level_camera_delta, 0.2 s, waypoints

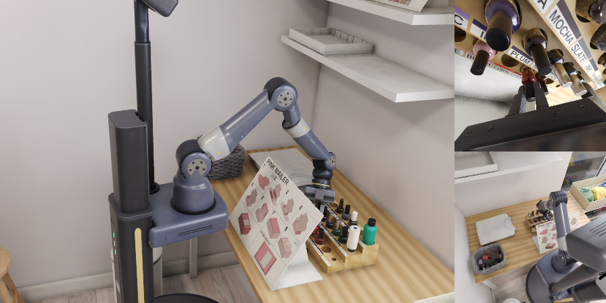R 366 942 1389, -13 85 -51, 97 0 -25, 19. Base. Camera 1034, 2 44 90, 100 -4 0

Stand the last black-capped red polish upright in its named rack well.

R501510500500500500494 B500500500
